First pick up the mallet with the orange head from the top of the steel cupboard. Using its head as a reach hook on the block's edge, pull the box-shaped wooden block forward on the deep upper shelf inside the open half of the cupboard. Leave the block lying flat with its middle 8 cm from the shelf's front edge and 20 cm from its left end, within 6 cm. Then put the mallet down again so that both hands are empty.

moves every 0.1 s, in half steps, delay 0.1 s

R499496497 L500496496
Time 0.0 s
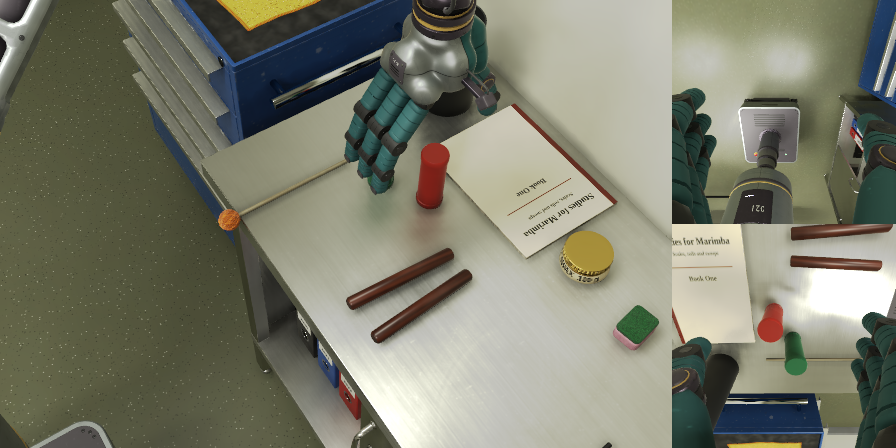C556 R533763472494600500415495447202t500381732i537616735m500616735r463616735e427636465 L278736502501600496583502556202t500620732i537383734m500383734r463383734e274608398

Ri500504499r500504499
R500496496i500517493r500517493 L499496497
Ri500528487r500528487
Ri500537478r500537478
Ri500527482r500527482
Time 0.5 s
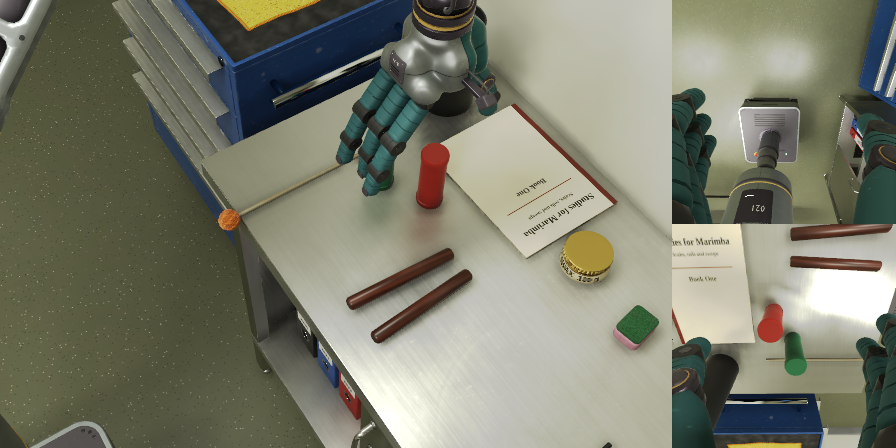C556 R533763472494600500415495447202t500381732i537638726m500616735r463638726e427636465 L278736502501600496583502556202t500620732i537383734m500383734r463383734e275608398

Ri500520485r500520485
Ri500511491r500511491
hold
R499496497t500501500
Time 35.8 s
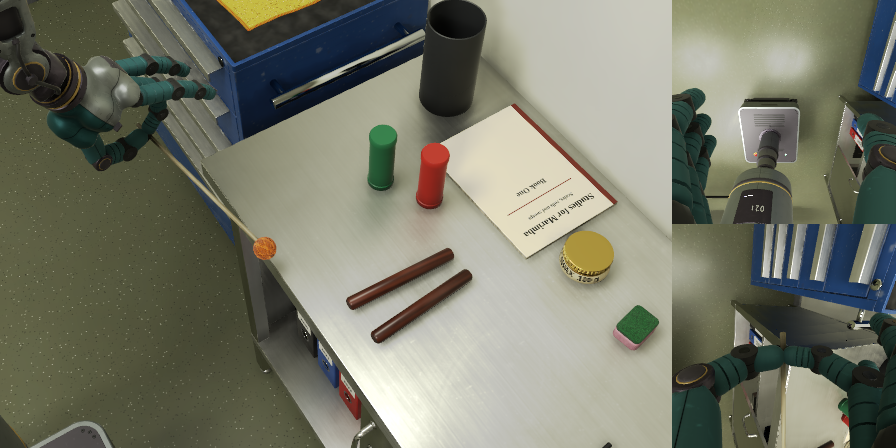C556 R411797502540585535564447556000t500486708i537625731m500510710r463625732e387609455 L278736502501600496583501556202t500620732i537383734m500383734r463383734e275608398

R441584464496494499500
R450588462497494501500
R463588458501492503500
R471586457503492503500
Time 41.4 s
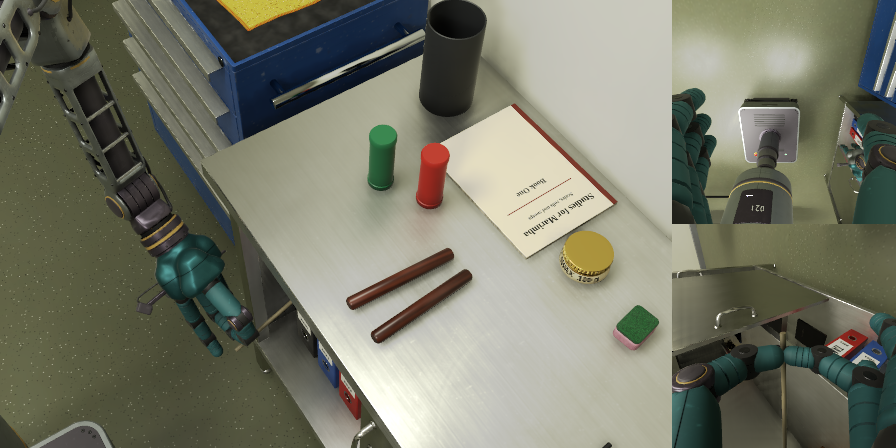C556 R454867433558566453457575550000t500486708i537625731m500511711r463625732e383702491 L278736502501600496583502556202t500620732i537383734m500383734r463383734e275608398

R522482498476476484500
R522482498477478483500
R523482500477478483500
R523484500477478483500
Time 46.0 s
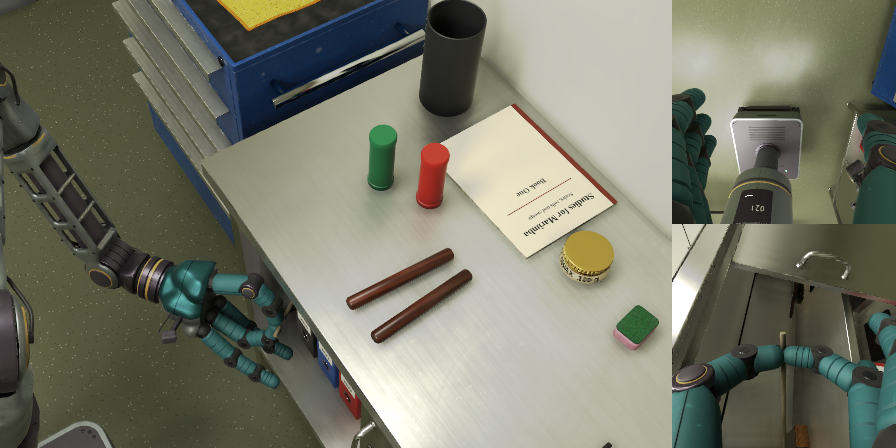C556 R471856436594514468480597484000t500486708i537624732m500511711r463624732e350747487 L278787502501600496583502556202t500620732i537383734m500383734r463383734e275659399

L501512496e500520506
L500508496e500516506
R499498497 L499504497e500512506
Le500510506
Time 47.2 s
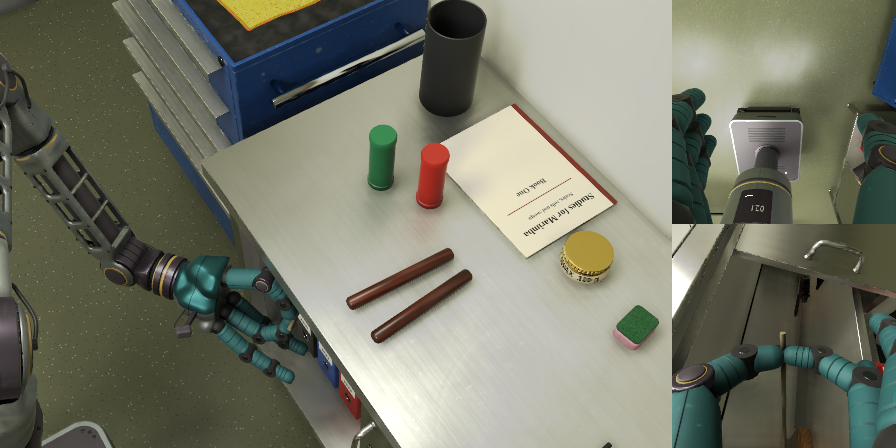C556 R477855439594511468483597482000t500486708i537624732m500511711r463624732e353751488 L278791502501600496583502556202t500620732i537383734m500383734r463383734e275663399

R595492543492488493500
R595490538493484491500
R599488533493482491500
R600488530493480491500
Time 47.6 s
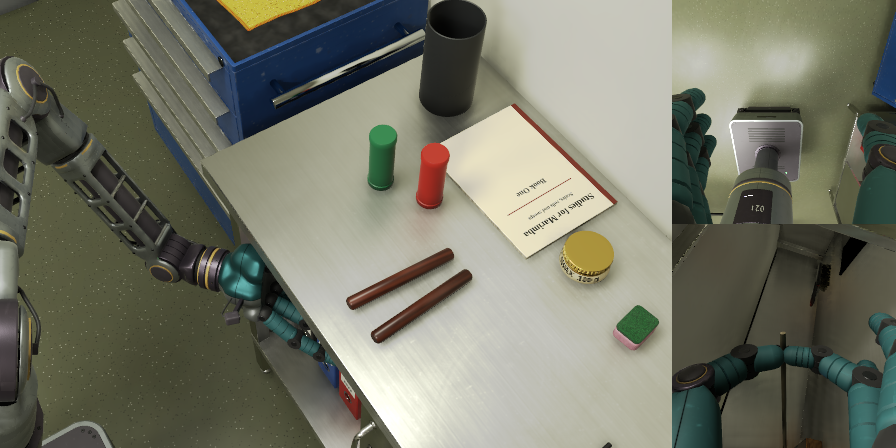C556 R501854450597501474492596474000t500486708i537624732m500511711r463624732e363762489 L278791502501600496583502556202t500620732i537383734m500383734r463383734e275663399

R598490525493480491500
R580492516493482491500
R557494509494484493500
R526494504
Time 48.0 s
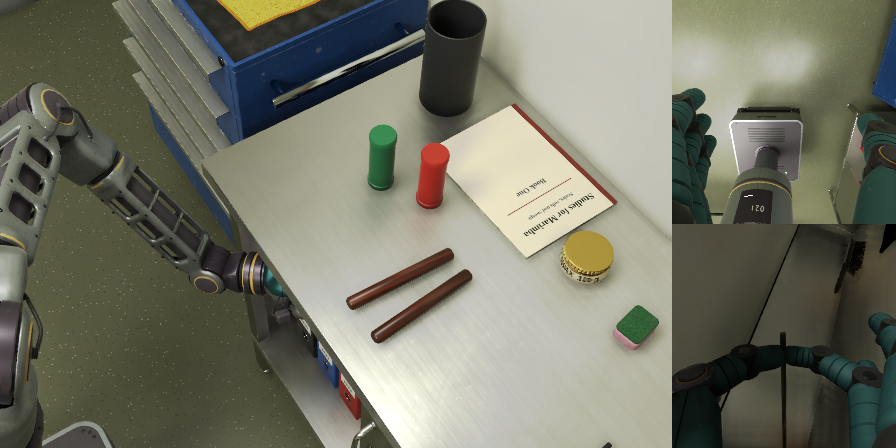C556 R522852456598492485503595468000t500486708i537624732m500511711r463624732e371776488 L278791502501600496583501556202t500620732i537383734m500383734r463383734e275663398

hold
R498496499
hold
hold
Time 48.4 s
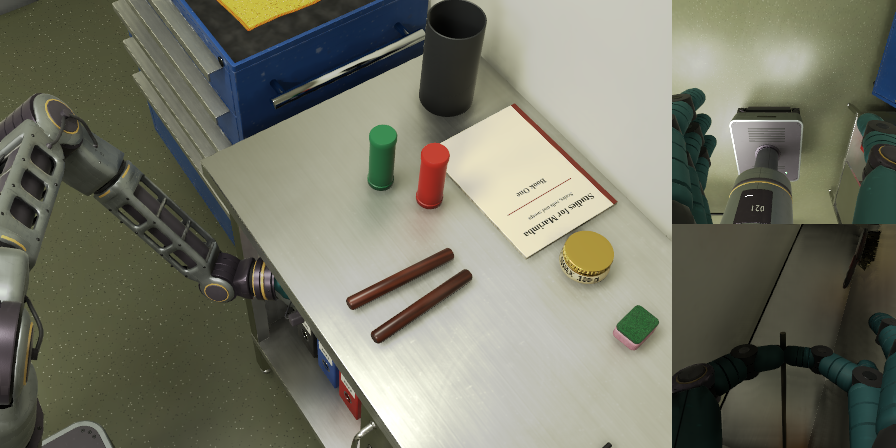C556 R525851457599491489505594467000t500486708i537624732m500511711r463624732e371779487 L278791502501600496583502556202t500620732i537383734m500383734r463383734e275663399

R499496497m500478485
R512496496500498500500
R532496495501496498500
R560498495500492496500
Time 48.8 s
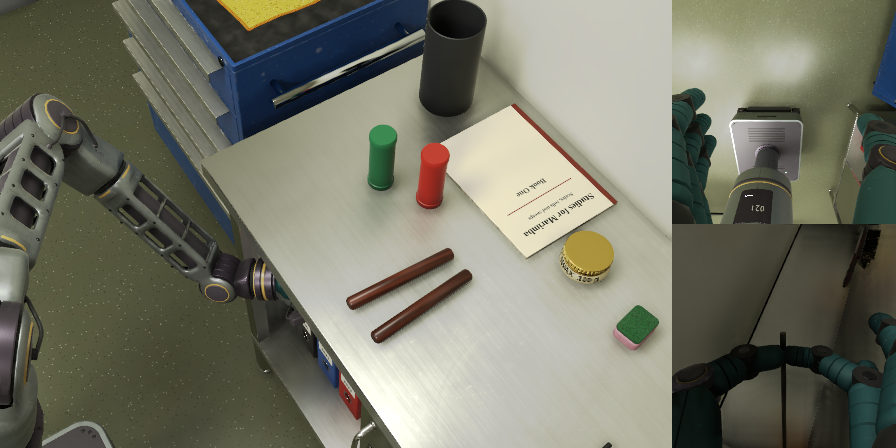C556 R526852457599491490505594467000t500486708i537624732m500511711r463624732e371780487 L278791502501600496583502556202t500620732i537383734m500383734r463383734e275663399

R584502498498486493500
R597502503497484492500
R600502513494482493500
R593504527493480495500
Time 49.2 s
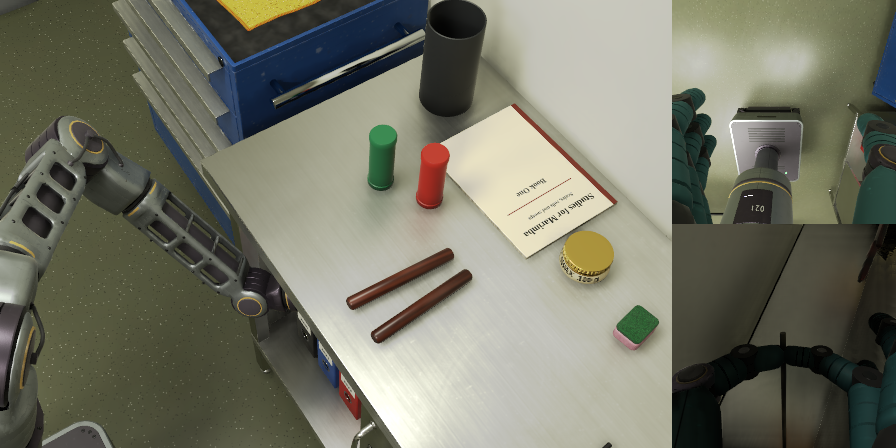C556 R543852457599485498513593466000t500486708i537624732m500511711r463624732e381792483 L278791502501600496583502556202t500620732i537383734m500383734r463383734e275663399

R586510539493480495500
R574514548493480497500
R564516546492480499500
R550514543492482499500
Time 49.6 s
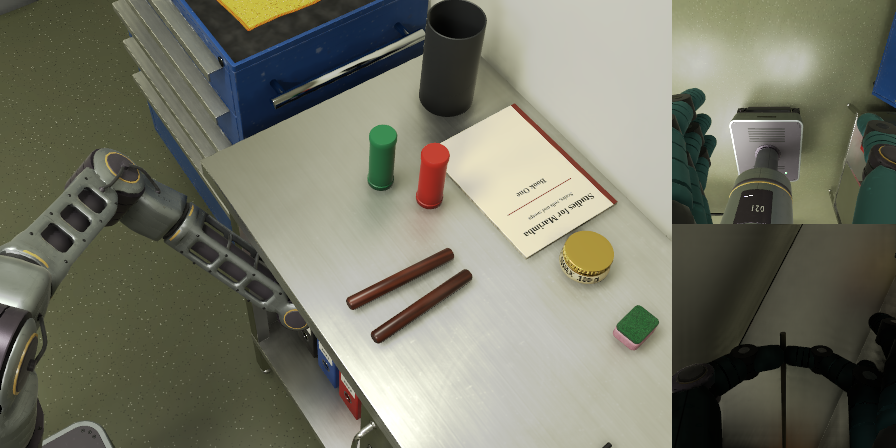C556 R562854466597480510523590464000t500486708i537624732m500511711r463624732e395805476 L278791502501600496583501556202t500620732i537383734m500383734r463383734e275663399

R536508540494482500500
R522504538495484502500
R512500537495486502500
R506496534497488501500
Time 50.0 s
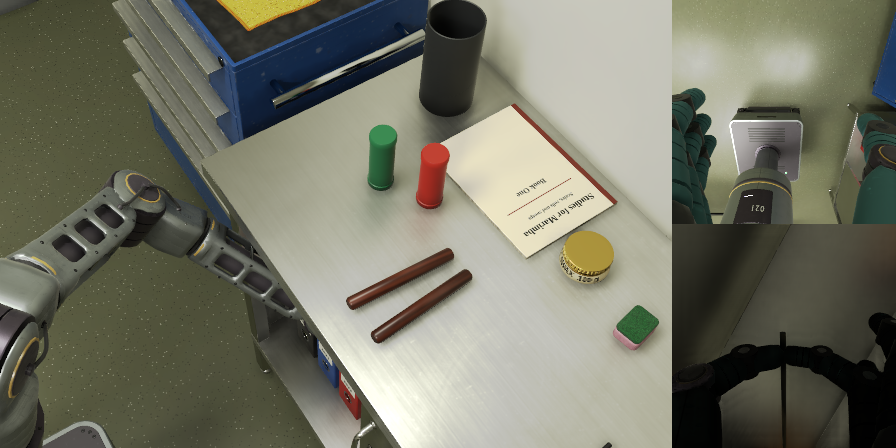C556 R571857476595478522529588463000t500486708i537624732m500511711r463624732e403812471 L278791502501600496583502556202t500620732i537383734m500383734r463383734e275663399

R506492528497488501500
R498492523498490499500 L500496496
R486492514
R472494506499500502500
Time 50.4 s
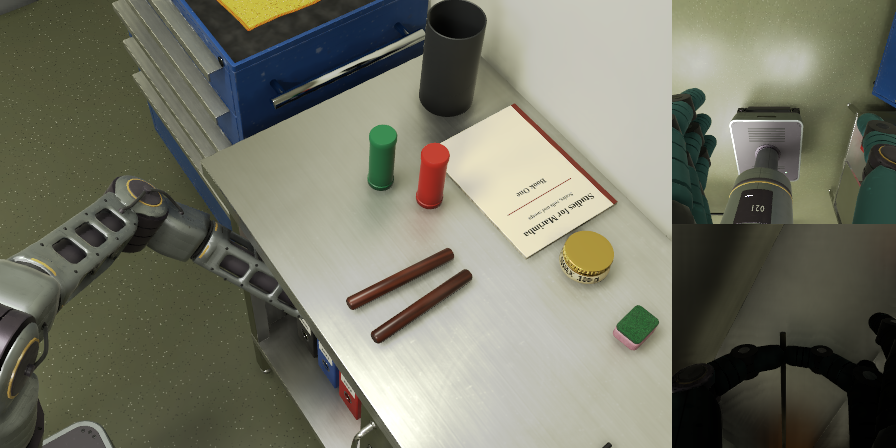C556 R572856483593479531532587463000t500486708i537624732m500511711r463624732e403814469 L278791502501600496583502556202t500620732i537383734m500383734r463383734e275663399

R464494495499504502500
R459496484502508501500
R458498475502510501500
R462498477502508501500
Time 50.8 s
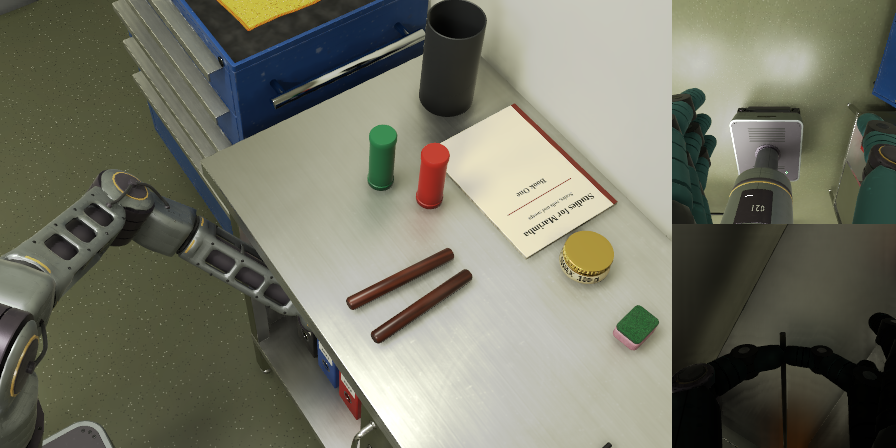C556 R565856482594480528530587462000t500486708i537624732m500511711r463624732e396811472 L278791502501600496583502556202t500620732i537383734m500383734r463383734e275663399

R469496480502506501500
R482496487503506499500
hold
R499496497
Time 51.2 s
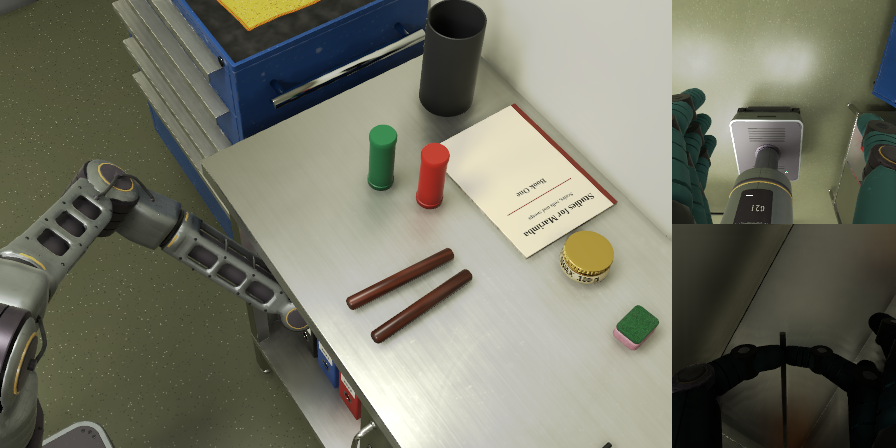C556 R558856478595481523527588461000t500486708i537624732m500511711r463624732e391809475 L278791502501600496583502556202t500620732i537383734m500383734r463383734e275663399

hold
hold
R493492506500498500500
R486490514502496501500
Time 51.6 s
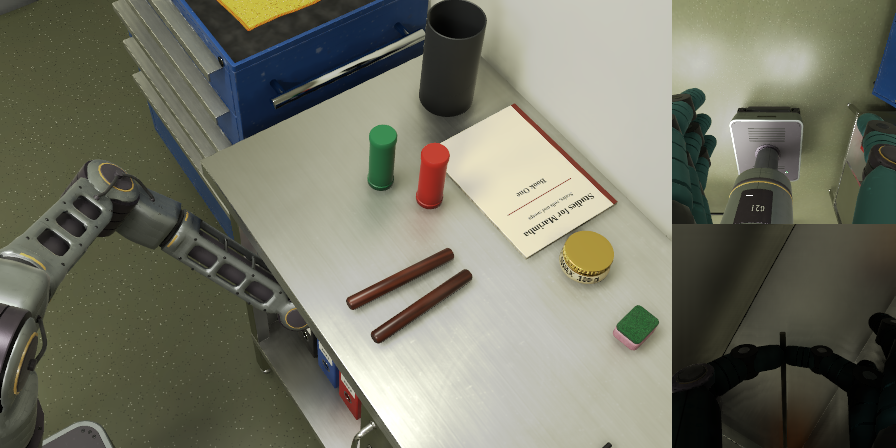C556 R558856478595480522527588461000t500486708i537624732m500511711r463624732e391809475 L278791502501600496583502556202t500620732i537383734m500383734r463383734e275663398

R480490518503496499500
R478490513
R475492499502502501500
R466492483502506501500
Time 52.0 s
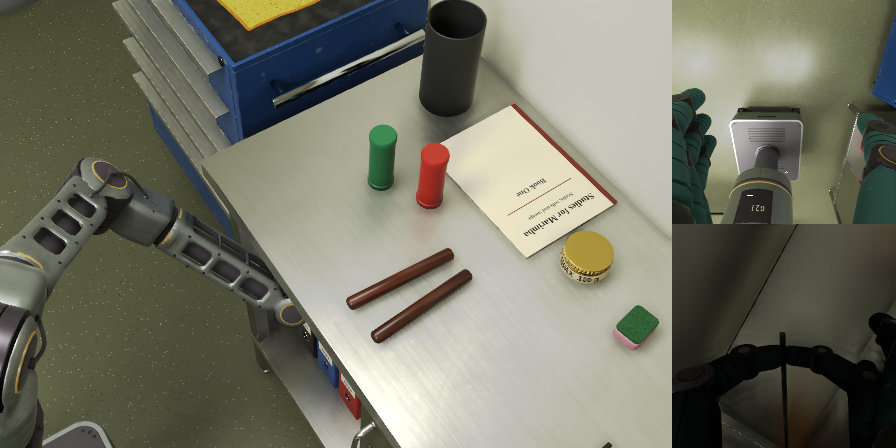C556 R555855481595480524529588461000t500486708i537624732m500511711r463624732e387808475 L278791502501600496583502556202t500620732i537383734m500383734r463383734e275663399

R450494468499510502500
R438494459499516502500
R433492457501518503500
R433492457501520503500
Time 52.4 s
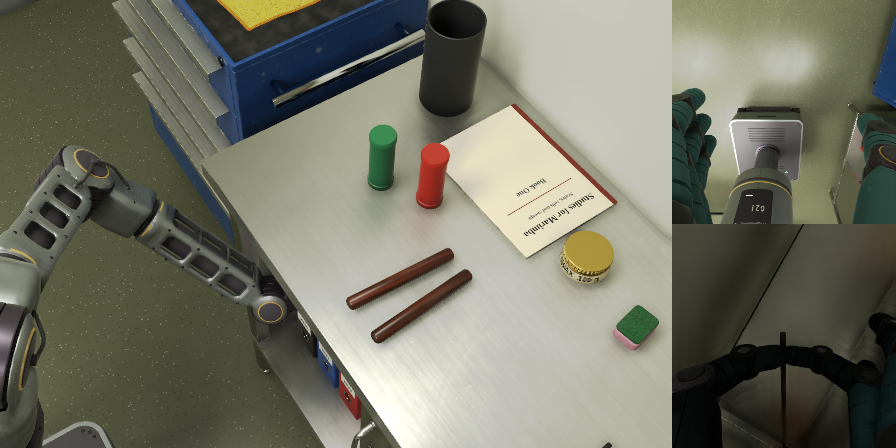C556 R546855477597482518525588459000t500486708i537624732m500511711r463624732e379802479 L278791502501600496583502556202t500620732i537383734m500383734r463383734e275663399

R432494459499522502500
R432496465501522503500
R432496470501524503500
R434494471502524501500
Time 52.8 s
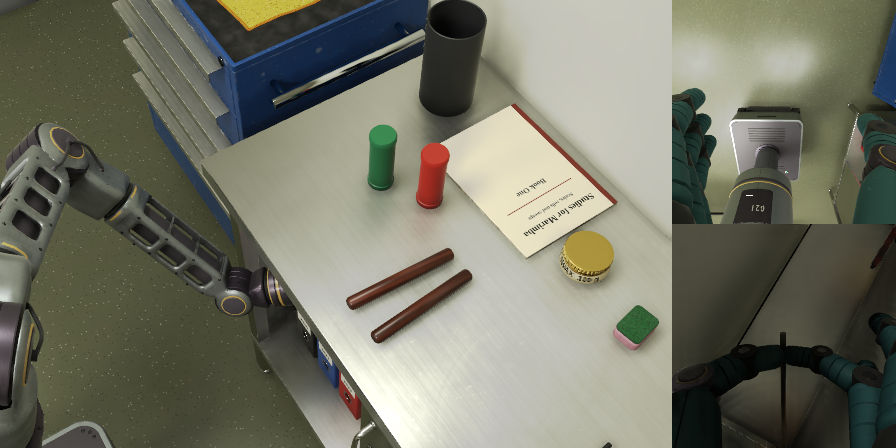C556 R529855467599485503514588456000t500486708i537624732m500511711r463624732e370791483 L278791502501600496583502556202t500620732i537383734m500383734r463383734e275663399

R447496477502518501500
R461496483502514501500
R481496488
hold
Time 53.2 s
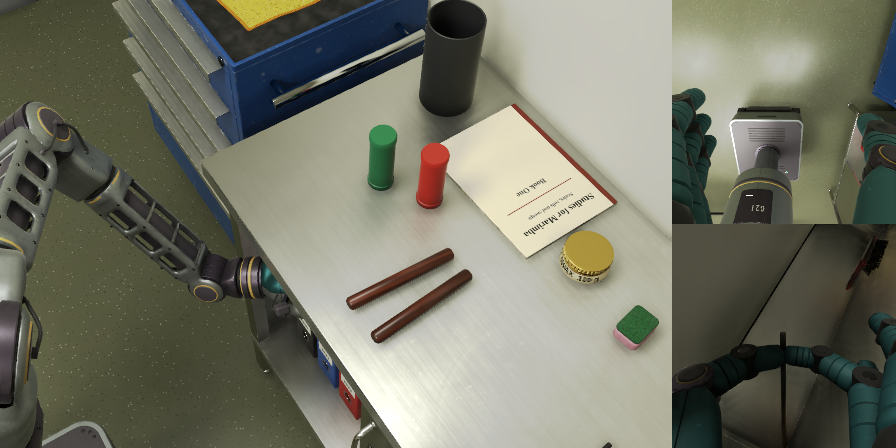C556 R517854462599487489506589454000t500486708i537624732m500511711r463624732e366782485 L278791502501600496583502556202t500620732i537383734m500383734r463383734e275663399

R501494496501502498500
hold
hold
R491498496
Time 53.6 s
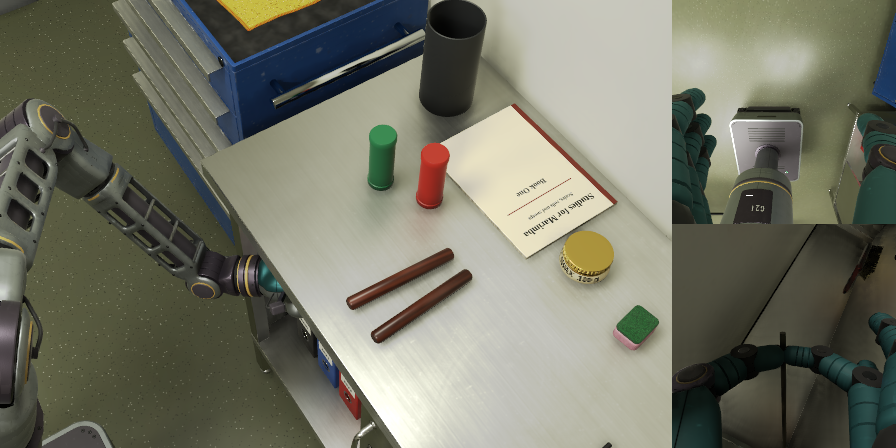C556 R517854461598487487506589455000t500486708i537624732m500511711r463624732e367781486 L278791502501600496583502556202t500620732i537383734m500383734r463383734e275663398

R479500494502498501500e492500499
R465502491502496501500
R456504487
R451504481
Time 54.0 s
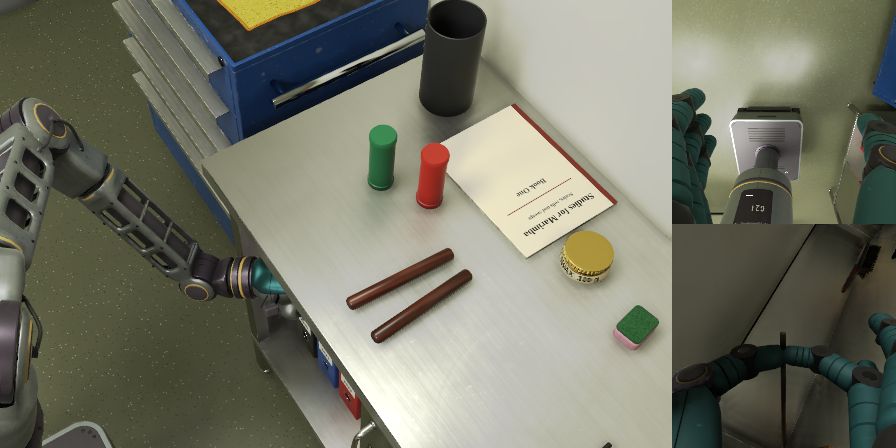C556 R514855461598487488506589455000t500486708i537624732m500511711r463624732e364781486 L278791502501600496583502556202t500620732i537383734m500383734r463383734e275663398

R454502476502500501500
R455502468501502503500
R452500462502506505500
R452498458502510505500
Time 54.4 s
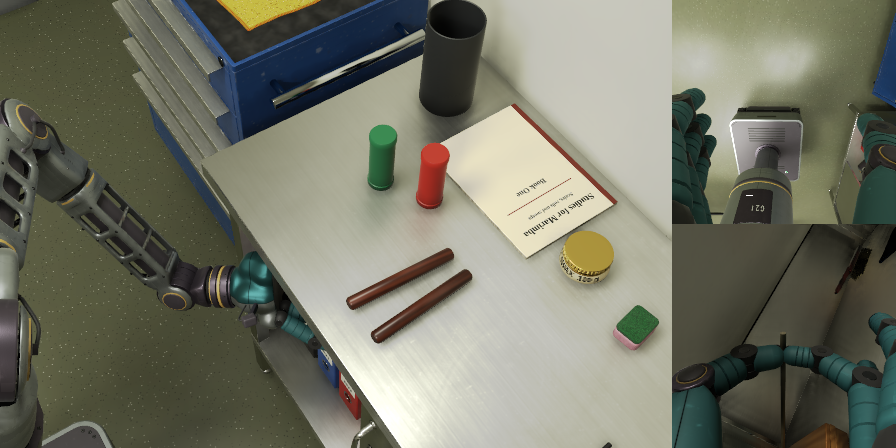C556 R502856455599489489505590456000t500485708i537624732m500511711r463624732e357780484 L278791502501600496583502556202t500620732i537383734m500383734r463383734e275663399

R453496454503514508500
R457498451503516508500
R458498454502514507500
R460500453502514505500
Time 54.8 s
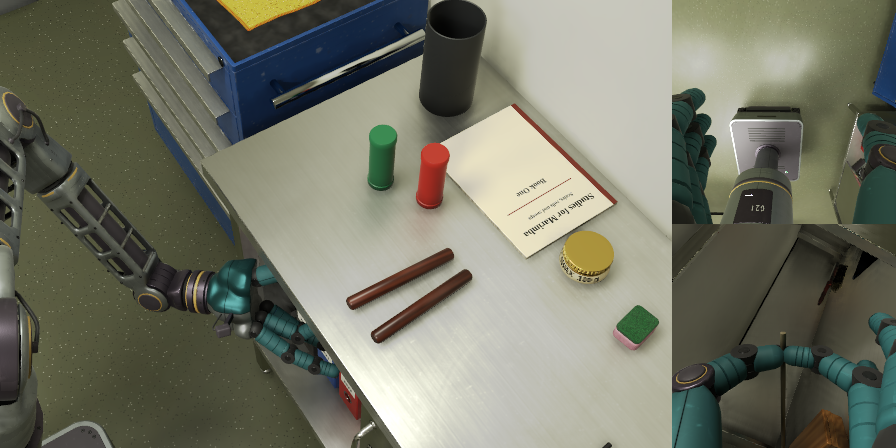C556 R492857446598495481497591459000t500486708i537624732m500511711r463624732e353772485 L278791502501600496583502556202t500620732i537383734m500383734r463383734e275663399

R462498453503514503500
R465498452502516505500
R468498454502516505500
R476498463501512503500
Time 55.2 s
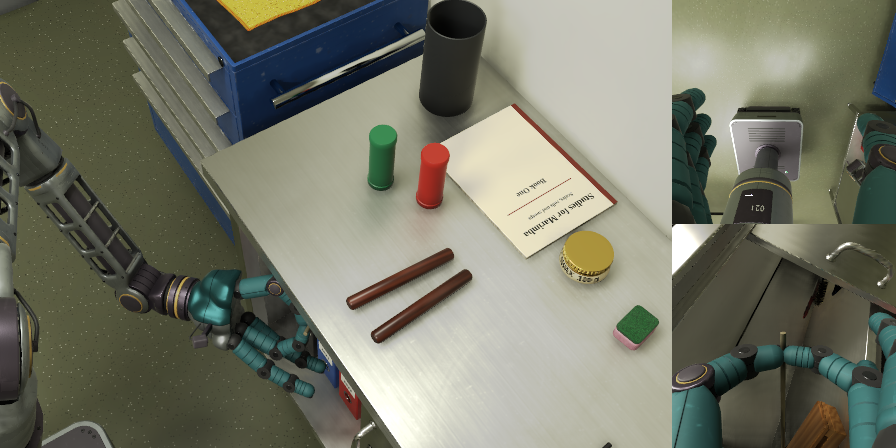C556 R483857436596500472489592461000t500486708i537624732m500511711r463624732e352766486 L278791502501600496583502556202t500620732i537383734m500383734r463383734e275663399

R482500474500510500500
R491498486
R498498493500504500500
hold
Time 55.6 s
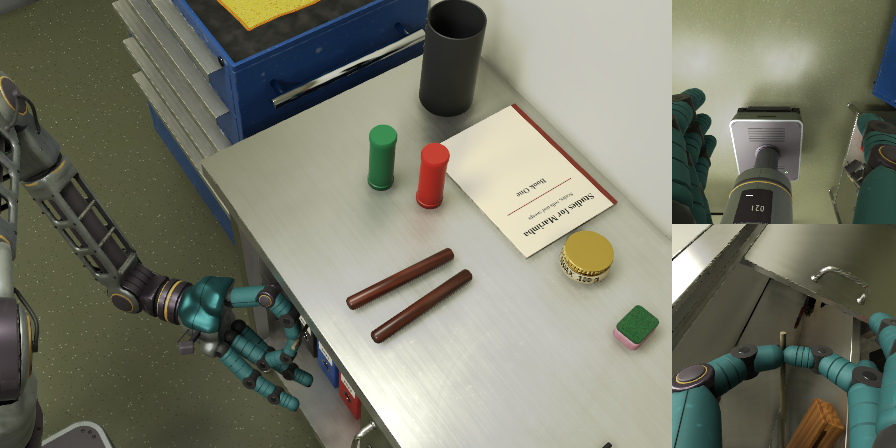C556 R479858430594501467486592463000t500486708i537624732m500511711r463624732e353764487 L278791502501600496583502556202t500620732i537383734m500383734r463383734e275663399

R501496498
hold
R499492497503500499500
R500488496505500498500
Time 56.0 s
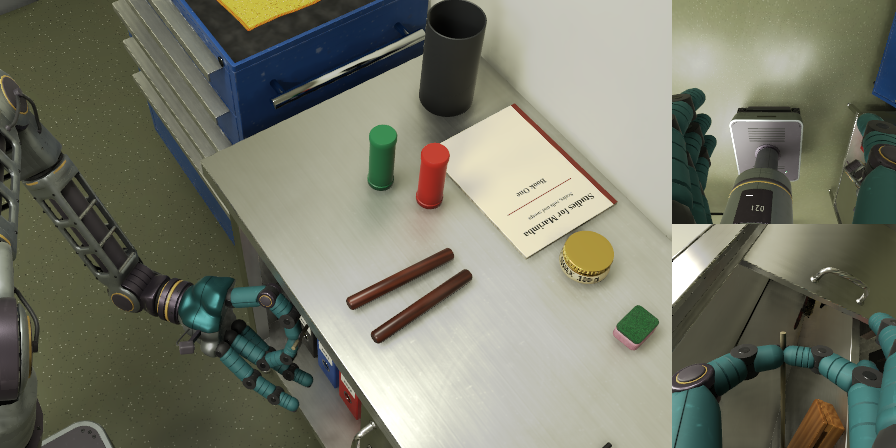C556 R479858430594501466485592463000t500486708i537624732m500511711r463624732e353764487 L278791502501600496583502556202t500620732i537383734m500383734r463383734e275663399

R498478493508500497500
R492470493510502495500
R470458495511508500500
R448448497507514503500
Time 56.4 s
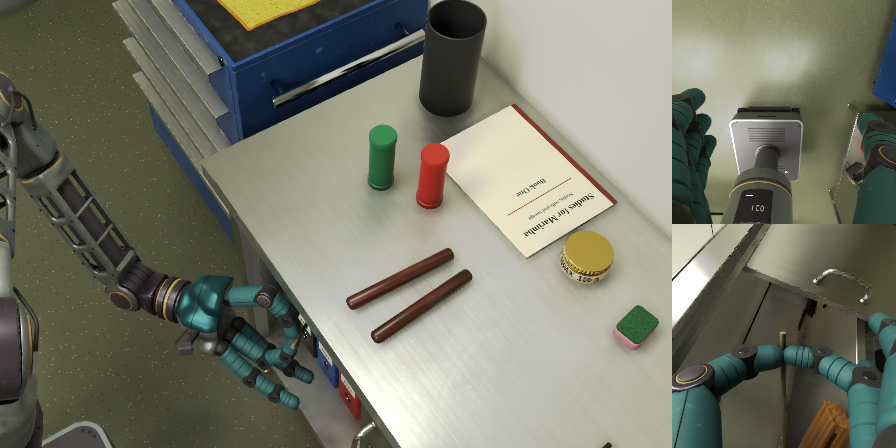C556 R478854429594501466487594468000t500486708i537624732m500511711r463624732e351761487 L278791502501600496583502556202t500620732i537383734m500383734r463383734e275663399

R427442496503520508500
R415442493500524511500
R410440494498526512500
R410440495495526513500
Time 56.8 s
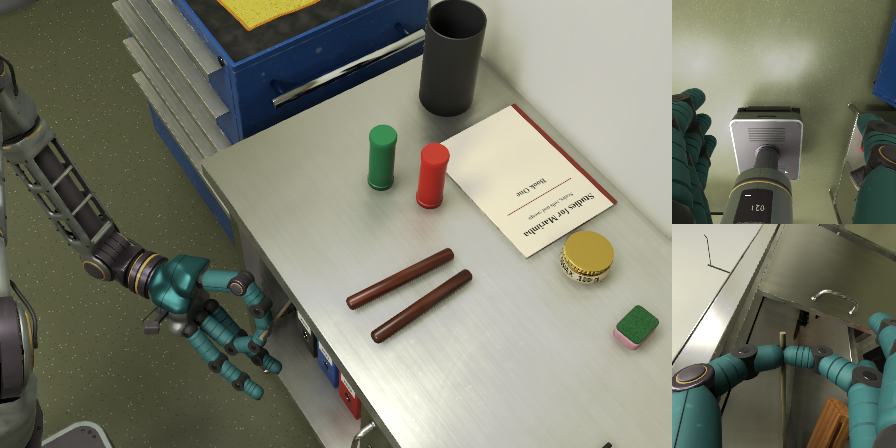C556 R463843428589509455477594473000t500486708i537624732m500511711r463624732e351737487 L278791502501600496583502556202t500620732i537383734m500383734r463383734e275663399

R413434499494526515500
R418430501496526516500
R418428501495526518500
R419426499495526519500
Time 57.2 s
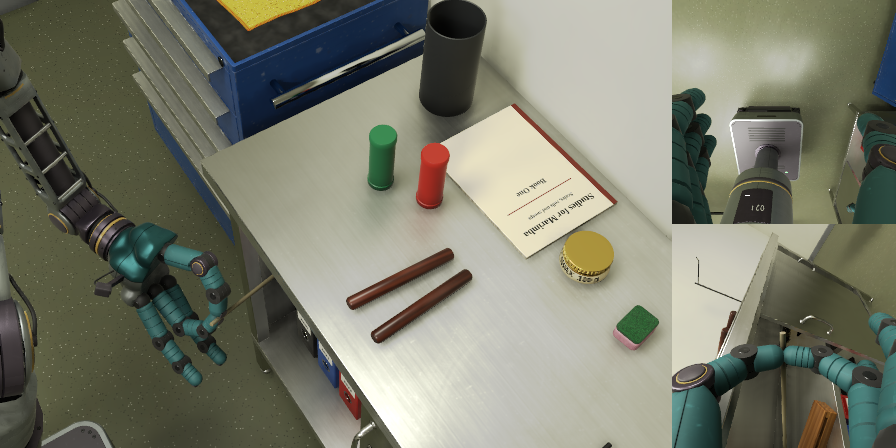C556 R444831427578520441460588476000t500486708i537624732m500511711r463624732e358709482 L278791502501600496583502556202t500620732i537383734m500383734r463383734e275663399

R419426499495526519500
R421426500497524520500
R421422500498522523500
R423418500497522525500
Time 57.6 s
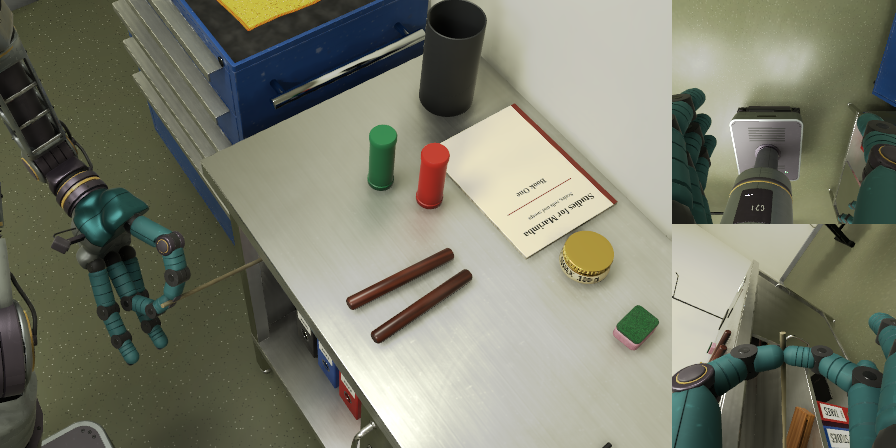C556 R426816427564532430441579482000t500486708i537624732m500511711r463624732e369684471 L278791502501600496583502556202t500620732i537383734m500383734r463383734e275663399

R426416502499522525500
R431416506500520528500
R437414512504518529500
R443414519508518531500
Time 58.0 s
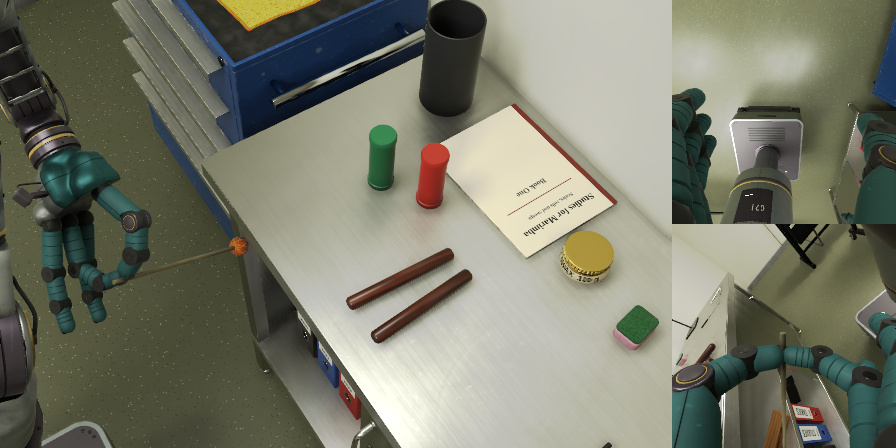C556 R409799428546545423423563491000t500486708i537624732m500511711r463624732e382663454 L278791502501600496583502556202t500620732i537383734m500383734r463383734e275663399

R452416524510516530500
R461420530513514528500
R471422536515514527500
R483426539518514526500
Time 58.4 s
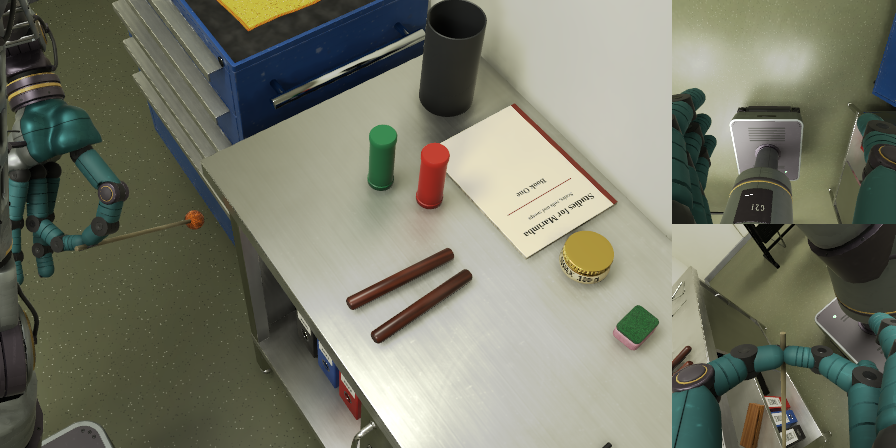C556 R398783434526562426410543504000t500486708i537624732m500511711r463624732e396648433 L278791502501600496583502556202t500620732i537383734m500383734r463383734e275663399

R497434535520514525500
R509440531521514523500
R525448529522516521500
R544456532525520518500
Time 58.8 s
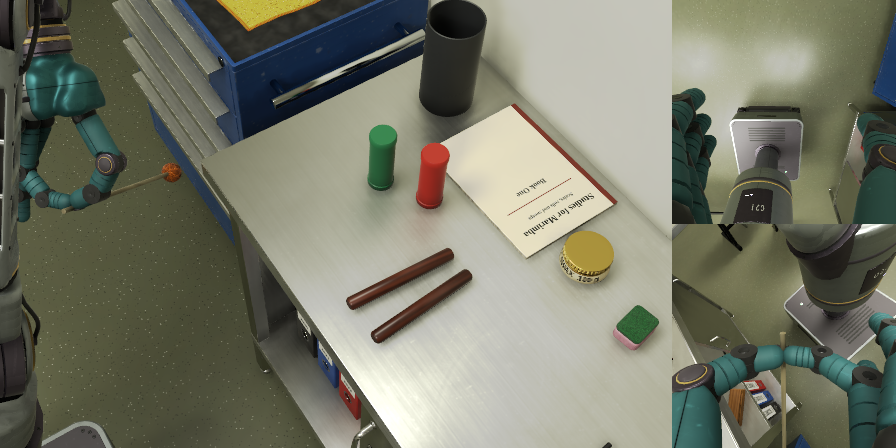C556 R395770442506576436404522518000t500486708i537624732m500511711r463624732e409641414 L278791502501600496583502556202t500620732i537383734m500383734r463383734e275663399

R560470534527522514500
R574480535525522512500
R587490531524524509500
R597496531526524506500
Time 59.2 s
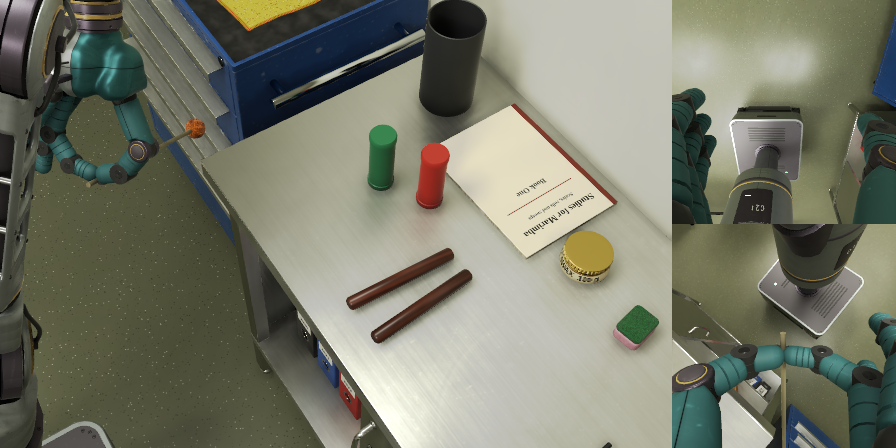C556 R407764451486587452407505536000t500486708i537624732m500511711r463624732e418638398 L278791502501600496583502556202t500620732i537383734m500383734r463383734e275663399

R602502530525524501500
R601508532522524500500
R599516533520522497500
R597524533519520496500
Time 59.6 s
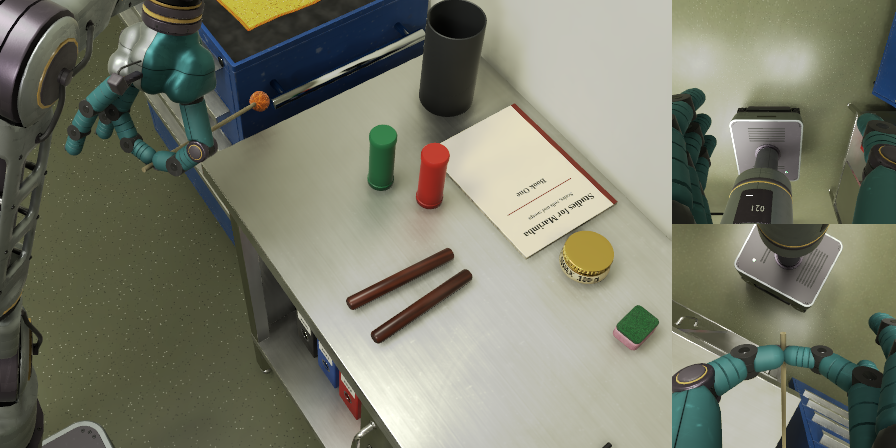C556 R428766459474592471415493553000t500486708i537624732m500511711r463624732e421638392 L278791502501600496583502556202t500620732i537383734m500383734r463383734e275663399

R595528532517518496500
R593530531515518495500
R589530530515518495500
R584532528514516492500
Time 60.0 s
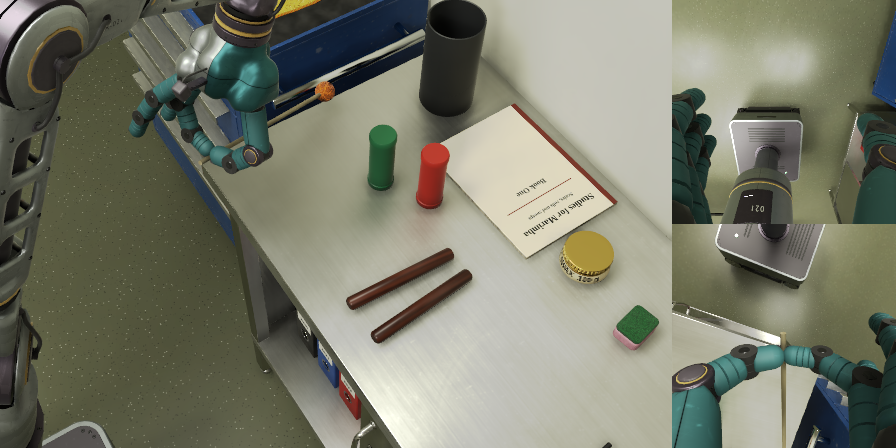C556 R448772467470594485424486564000t500486708i537624732m500511711r463624732e421640400 L278791502501600496583501556202t500620732i537383734m500383734r463383734e275663399

R566544519516514491500
R543562510520510488500
R517580496521506484500
R498588489521502484500
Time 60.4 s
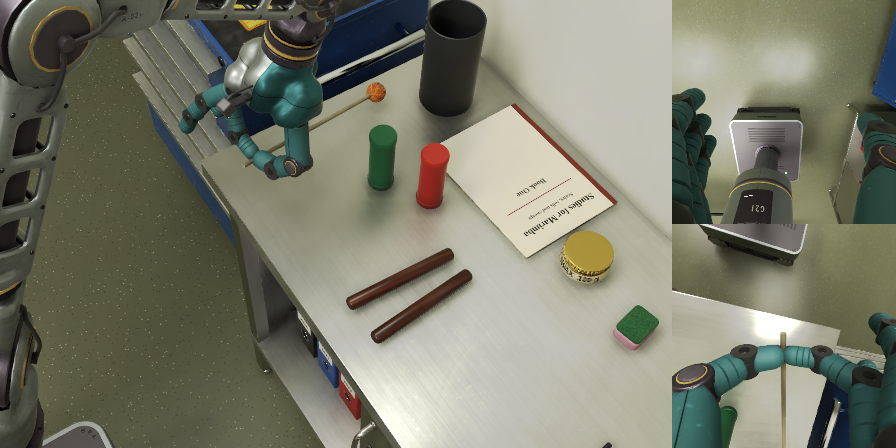C556 R462783473471596498431481570000t500486708i537624732m500511711r463624732e422643409 L278791502501600496583502556202t500620732i537383734m500383734r463383734e275663399

R492572488520500486500t500511493m500478483
R495546492515500489500
R496520494509500493500
hold
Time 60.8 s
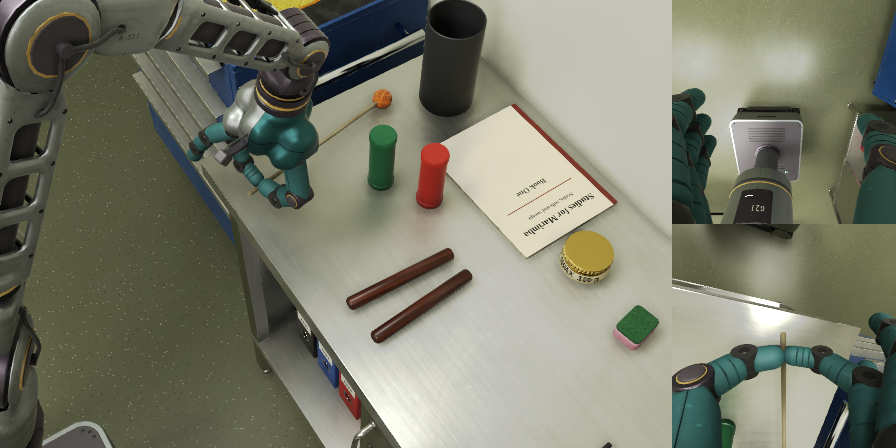C556 R463799472478597509430478568000t500486708i537624732m500511711r463624732e422642406 L278791502501600496583502556202t500620732i537383734m500383734r463383734e275663399

hold
R499496497501500498500
hold
hold
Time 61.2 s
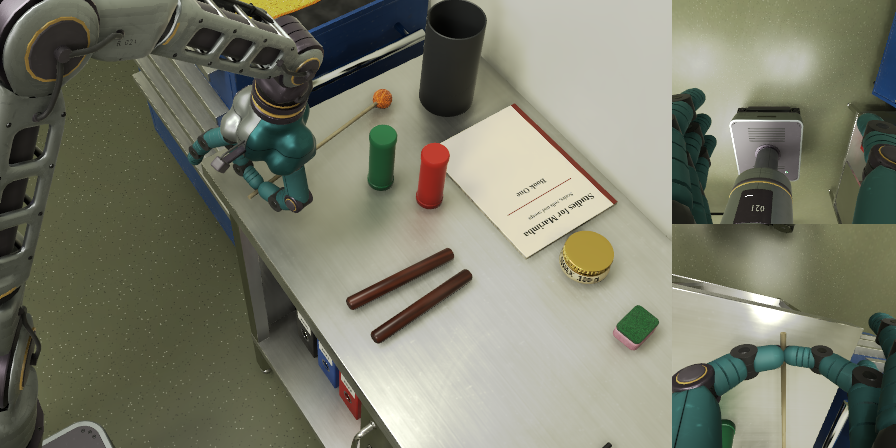C556 R463800472480597511430478568000t500486708i537624732m500511711r463624732e422641405 L278791502501600496583502556202t500620732i537383734m500383734r463383734e275663399

R496506499503500497500
R494518500506500496500
R492528499509500493500
R494532498510500491500
